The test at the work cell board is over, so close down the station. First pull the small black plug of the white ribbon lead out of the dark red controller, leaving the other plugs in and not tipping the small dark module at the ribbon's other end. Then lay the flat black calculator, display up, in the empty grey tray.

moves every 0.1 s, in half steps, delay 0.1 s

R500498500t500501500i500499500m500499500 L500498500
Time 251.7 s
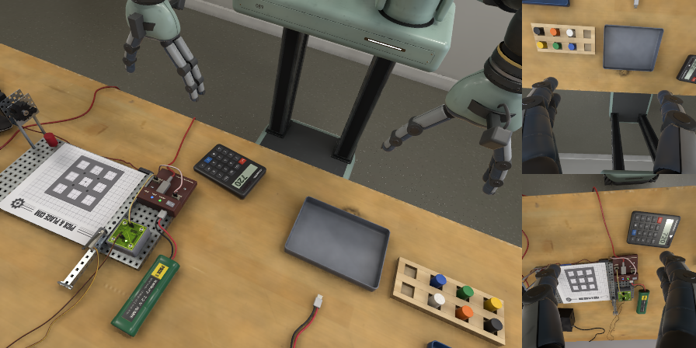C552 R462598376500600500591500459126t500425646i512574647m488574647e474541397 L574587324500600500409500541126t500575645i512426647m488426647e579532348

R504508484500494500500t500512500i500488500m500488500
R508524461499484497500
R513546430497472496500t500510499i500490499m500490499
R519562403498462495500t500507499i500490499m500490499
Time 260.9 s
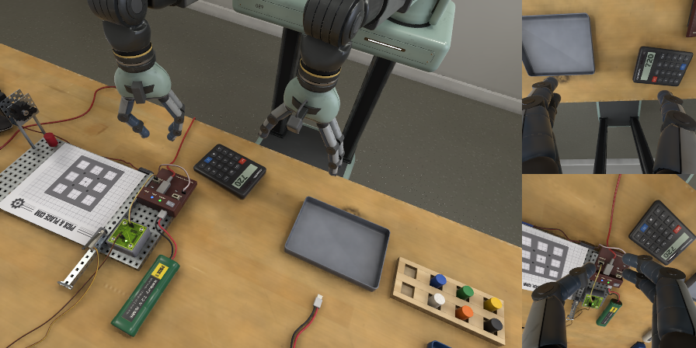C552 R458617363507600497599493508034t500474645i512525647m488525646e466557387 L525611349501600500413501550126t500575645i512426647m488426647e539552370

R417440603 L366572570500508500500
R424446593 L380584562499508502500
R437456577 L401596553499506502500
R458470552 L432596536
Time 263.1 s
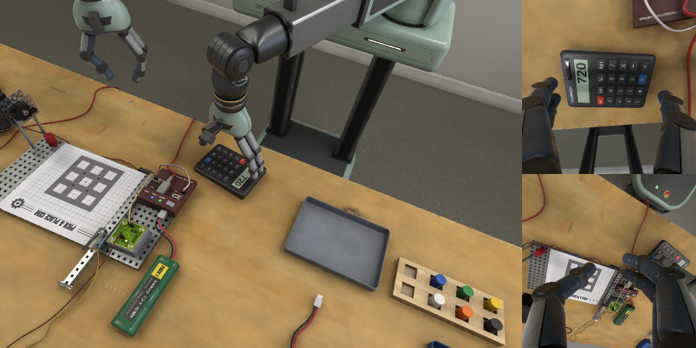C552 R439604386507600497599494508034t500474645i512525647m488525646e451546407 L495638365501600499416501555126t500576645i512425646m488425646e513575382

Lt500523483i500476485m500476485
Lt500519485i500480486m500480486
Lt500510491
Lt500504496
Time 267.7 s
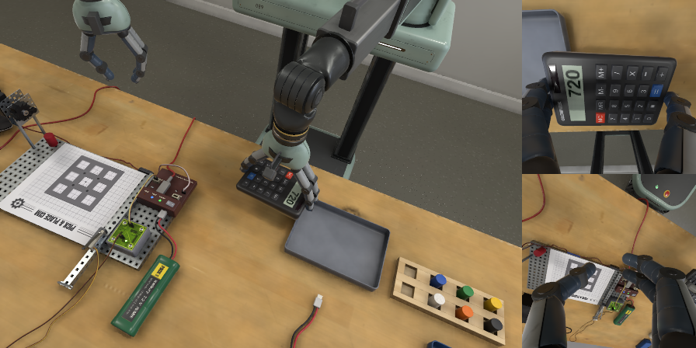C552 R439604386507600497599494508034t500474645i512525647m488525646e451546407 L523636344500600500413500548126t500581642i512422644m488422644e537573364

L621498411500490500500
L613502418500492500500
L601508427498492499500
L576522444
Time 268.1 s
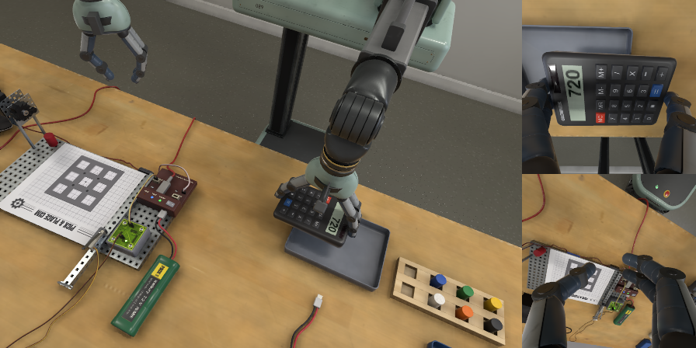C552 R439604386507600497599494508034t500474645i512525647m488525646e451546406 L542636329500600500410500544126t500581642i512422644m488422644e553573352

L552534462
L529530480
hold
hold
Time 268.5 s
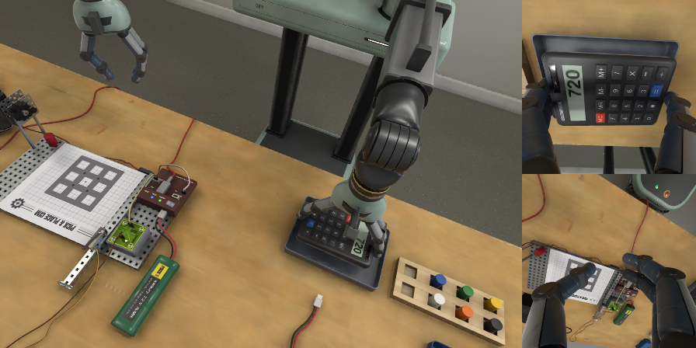C552 R440604386507600497599494508034t500474645i512525647m488525646e451546406 L552641322500600500409500542126t500581642i512422644m488422644e561577345

hold
hold
L500498500
hold
hold
L499498502
Lt500483506i500511504m500511504
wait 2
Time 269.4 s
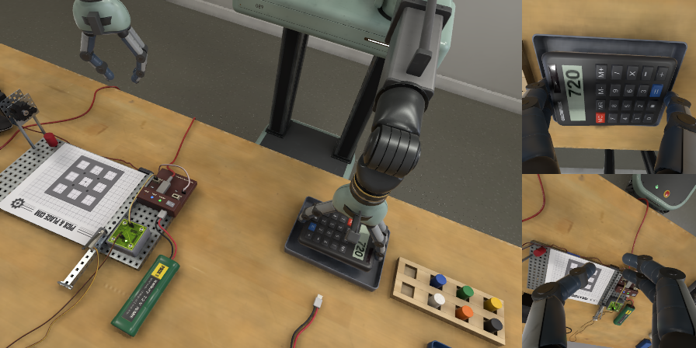C552 R440604386507600497599494508034t500474645i512525647m488525646e451546406 L552642322501600500409501542126t500581642i512422644m488422644e561578345

L504508502
L506518506502500501500
L506528506
L505530503
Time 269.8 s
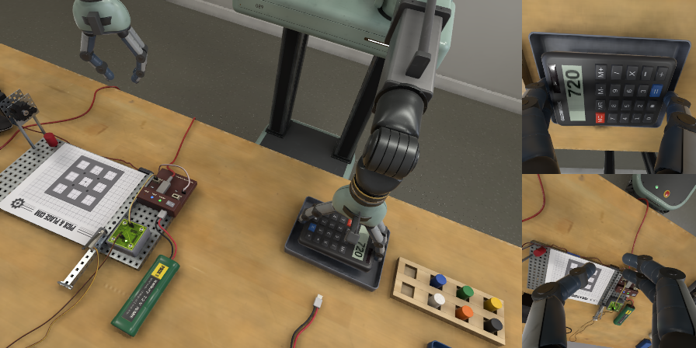C552 R439604386507600497599494508034t500474645i512525647m488525646e451546406 L553644322500600500409500542126t500581642i512422644m488422644e561579345

L502528501
L500522500
L500514500
hold
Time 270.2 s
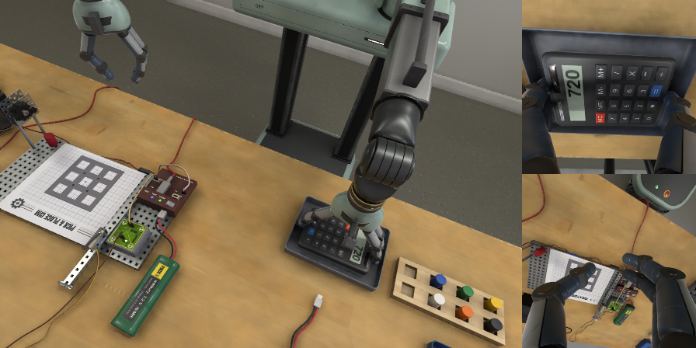C552 R440604386507600497599494508034t500474645i512525647m488525646e451546406 L553648322500600500409500542126t500581642i512422644m488422644e562583345

hold
hold
Lt500492503i500506502m500506502
Lt500499500i500500501m500500501
Lt500502499i500498499m500498499
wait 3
L500490500
L500476500t500499500
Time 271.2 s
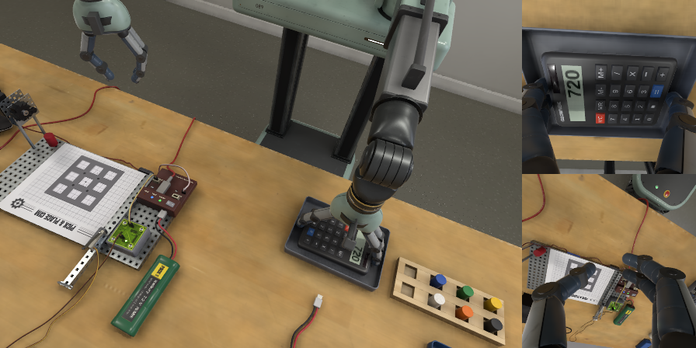C552 R440604386507600497599494508034t500474645i512525647m488525646e451546406 L553649322500600500409500542126t500583641i512419643m488419643e562584345

L500456500
L499434502t500501500
L501412503t500501500
L501394503
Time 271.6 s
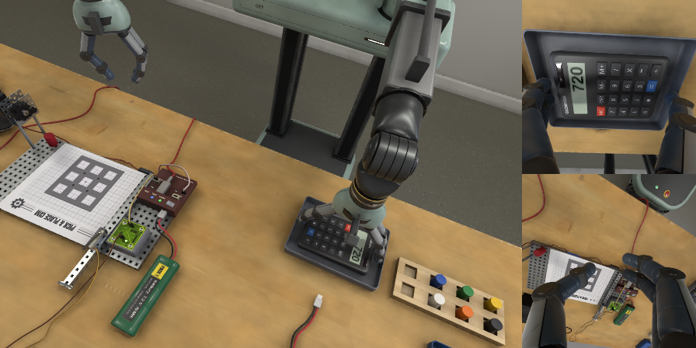C552 R440604386507600497599494508034t500474645i512525647m488525646e451546406 L553644322500600500409500542126t500583641i512419643m488419643e562579345

L500390500t500499501
L500396500i500499500m500499500
L500420500
L502450501
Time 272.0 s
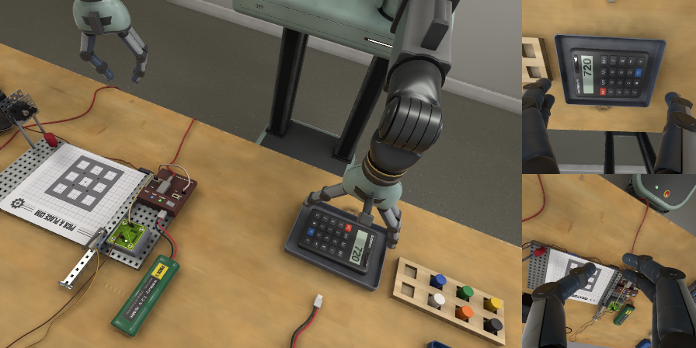C552 R440604386507600497599494508034t500474645i512525647m488525646e451546406 L553627322500600500409500542126t500583641i512419643m488419643e562566346

hold
hold
L500496500
hold
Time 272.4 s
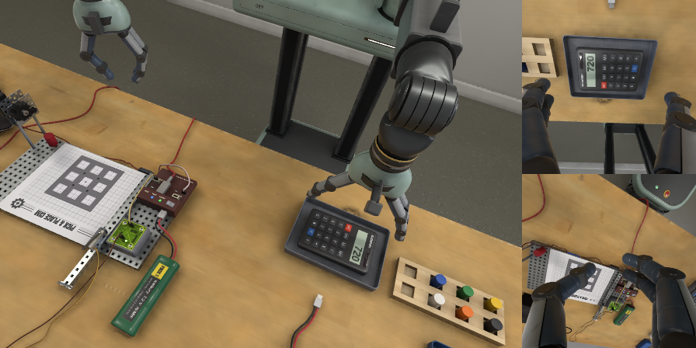C552 R440604386507600497599494508034t500474645i512525647m488525646e451546406 L553621322500600500409500542126t500583642i512418643m488418643e562561346

hold
hold
hold
hold
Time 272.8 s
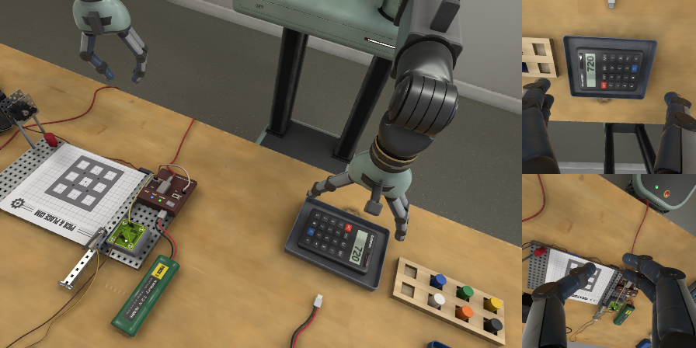C552 R440604386507600497599494508034t500474645i512525647m488525646e451546406 L553621322500600500409500542126t500583642i512418643m488418643e562561346

hold
hold
hold
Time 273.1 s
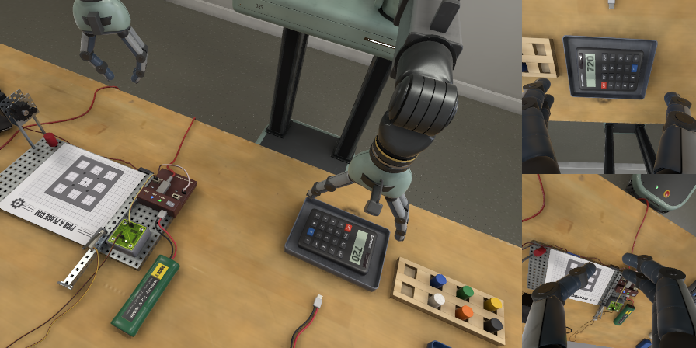C552 R440604386507600497599494508034t500474645i512525647m488525646e451546406 L553621322500600500409500542126t500583642i512418643m488418643e562561346

hold
hold
hold
hold
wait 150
done
